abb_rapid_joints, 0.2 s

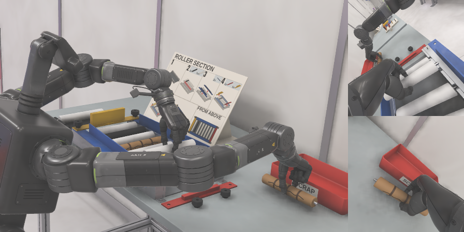R joints 118 50 -101 55 94 -57 5, 715 -440 858, 0 0 -100, 100 2 0, 16, tips 14 25 124, 15 66 125, 7 45 62, -11 43 56, -22 42 51. L joints 123 10 -93 79 121 -60 -24, 505 -123 916, 0 1 -100, 0 100 1, 16, tips 15 -24 124, 16 -65 125, 6 -45 63, -10 -42 56, -22 -42 51. Torso joints 124. Base. Camera -509 -1389 1598, 59 73 -33, 79 -61 6
T_ROB_R: MoveAbsJ [117.8,49.9,-100.5,55.5,94.2,-57.0,4.9], vmax, fine, tool0;
T_ROB_R: g_MoveTo 15.8;
T_ROB_R: Set_thumb [14.3,25.0,124.0];
T_ROB_R: Set_index [14.8,66.4,125.1];
T_ROB_R: Set_middle [6.6,45.2,62.3];
T_ROB_R: Set_ring [-10.5,42.9,56.1];
T_ROB_R: Set_little [-22.1,42.0,50.7];
T_ROB_L: MoveAbsJ [123.3,9.7,-92.6,79.3,121.4,-59.5,-23.6], vmax, fine, tool0;
T_ROB_L: g_MoveTo 16.0;
T_ROB_L: Set_thumb [15.4,-24.0,123.8];
T_ROB_L: Set_index [15.9,-65.2,125.3];
T_ROB_L: Set_middle [6.3,-44.9,62.9];
T_ROB_L: Set_ring [-10.0,-42.4,55.8];
T_ROB_L: Set_little [-21.8,-41.9,50.6];
Set_torso [124.5];
Set_base [0.0,0.0,0.0];

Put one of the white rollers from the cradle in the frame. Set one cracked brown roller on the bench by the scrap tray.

T_ROB_R: MoveAbsJ [116.2,50.3,-100.5,56.3,93.3,-55.4,5.6], vmax, fine, tool0;
T_ROB_R: g_MoveTo 0.7;
T_ROB_R: Set_thumb [14.7,35.5,121.6];
T_ROB_R: Set_index [16.3,56.1,122.7];
T_ROB_R: Set_middle [6.7,44.8,62.6];
T_ROB_R: Set_ring [-10.8,43.2,56.0];
T_ROB_R: Set_little [-21.7,42.0,50.7];
T_ROB_L: MoveAbsJ [120.9,10.4,-93.7,81.3,118.9,-56.9,-23.2], vmax, fine, tool0;
T_ROB_L: g_MoveTo 1.0;
T_ROB_L: Set_thumb [17.4,-37.0,120.8];
T_ROB_L: Set_index [17.3,-51.9,121.4];
T_ROB_L: Set_middle [6.3,-44.9,62.8];
T_ROB_L: Set_ring [-10.0,-43.0,55.7];
T_ROB_L: Set_little [-21.2,-41.5,50.9];
Set_base [-0.1,0.1,0.0];
